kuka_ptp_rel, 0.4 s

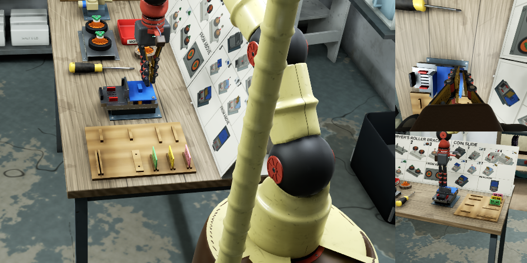R joints 6 41 22 62 -1 55 6, 750 -103 81, 0 0 -100, -20 -98 0, 7. Torso joints 254. Base. Camera -655 735 1113, 65 -48 -60, -53 -84 10

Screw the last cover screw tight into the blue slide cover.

PTP_REL {A1 0.01, A2 -0.01, A3 0.07, A4 0.02, A5 0.30, A6 -0.27, A7 16.50}
GRIP(5.0)
